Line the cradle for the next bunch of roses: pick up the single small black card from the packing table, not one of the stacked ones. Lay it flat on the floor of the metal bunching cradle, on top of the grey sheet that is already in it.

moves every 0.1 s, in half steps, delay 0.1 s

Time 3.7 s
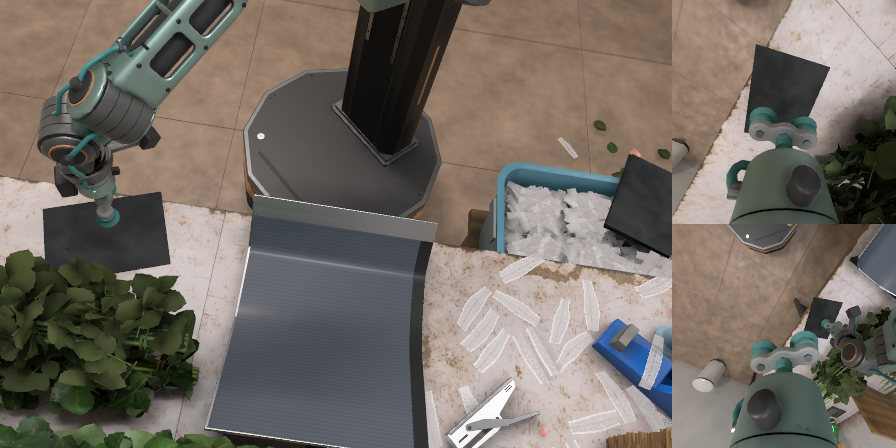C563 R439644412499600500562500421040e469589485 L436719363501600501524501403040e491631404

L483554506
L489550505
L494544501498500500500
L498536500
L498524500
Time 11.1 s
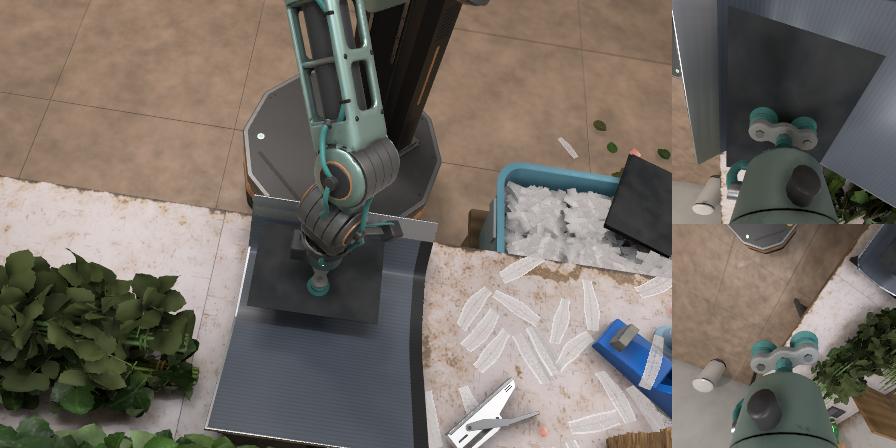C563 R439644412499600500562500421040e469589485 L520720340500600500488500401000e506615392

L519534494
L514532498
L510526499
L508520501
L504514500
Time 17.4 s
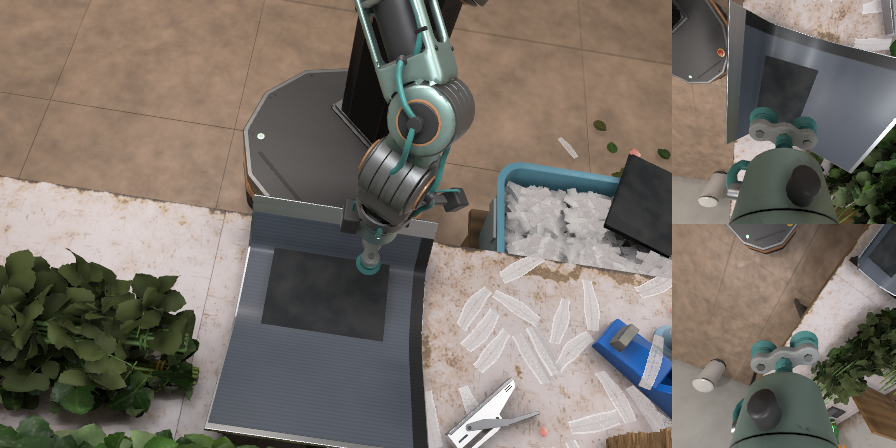C563 R439644412499600500562500421040e469589485 L535689340500600500488500401040e518596401

L552446500
L552452500
L550458500
L550462500
L546470500
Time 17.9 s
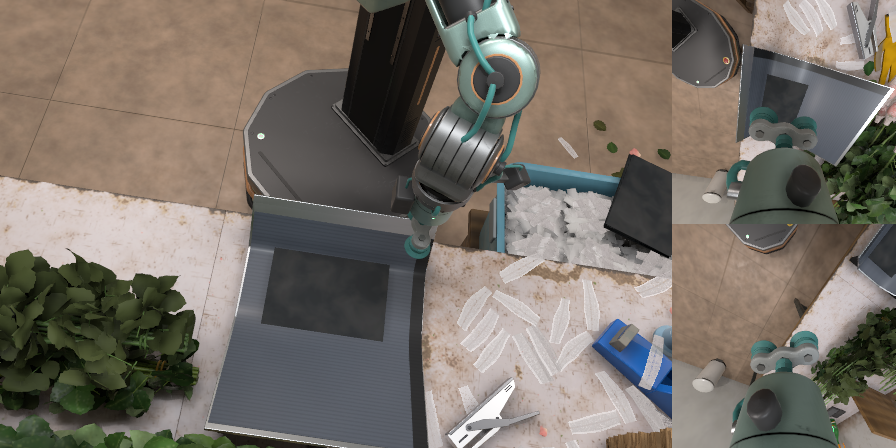C563 R439644412499600500562500421040e469589485 L549676340500600500488500401040e526589402

L542476501
L536480500
L530484502
L520490502
L512494501
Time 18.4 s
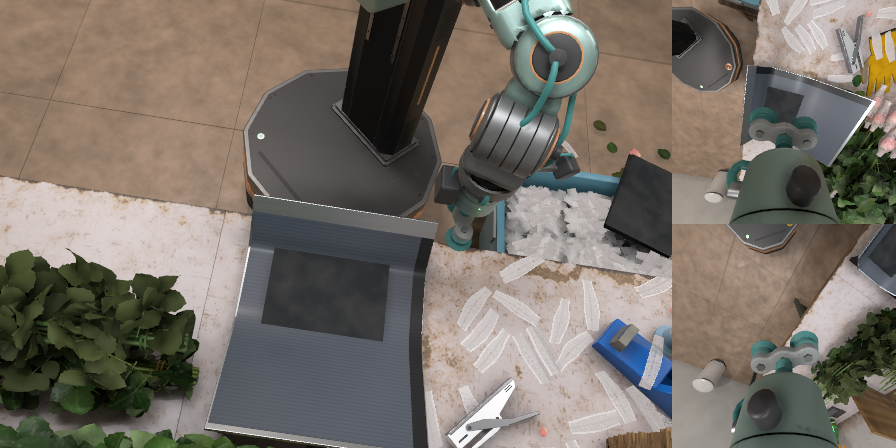C563 R440644412499600500562500421040e469589485 L558670340500600500488500401040e531587402

L506496501
hold
hold
hold
hold
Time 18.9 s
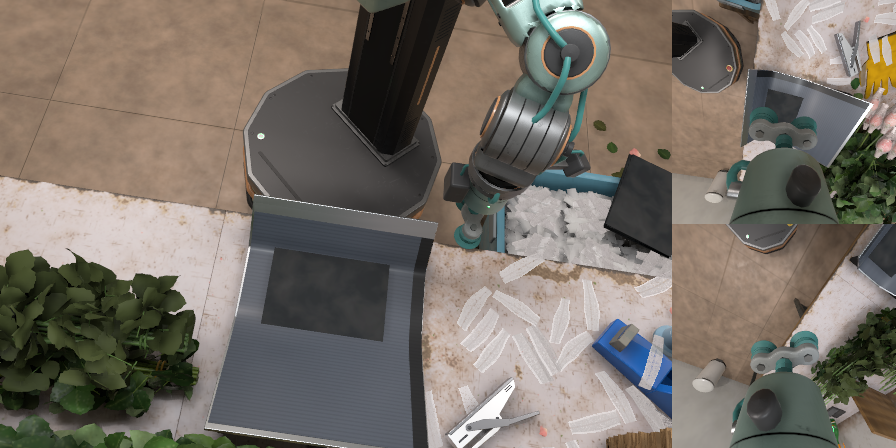C563 R439644412499600500562500421040e469589485 L560669340500600500488500401040e531586402

hold
hold
hold
hold
hold
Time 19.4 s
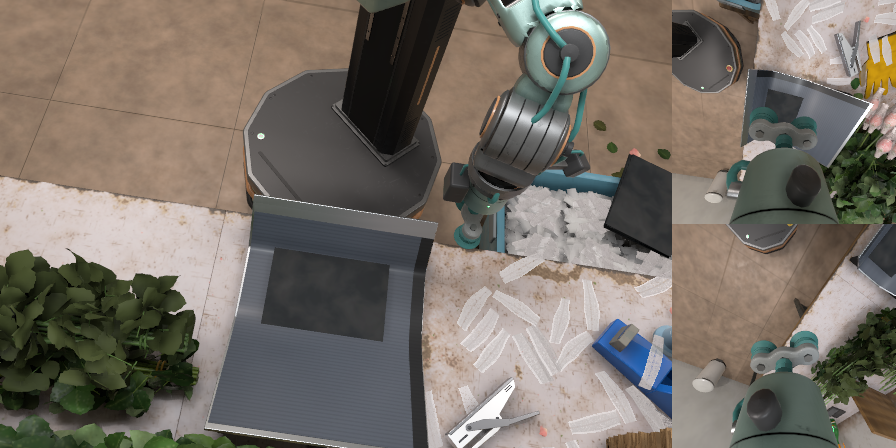C563 R439644412499600500562500421040e469589485 L560669340500600500488500401040e531586402

done
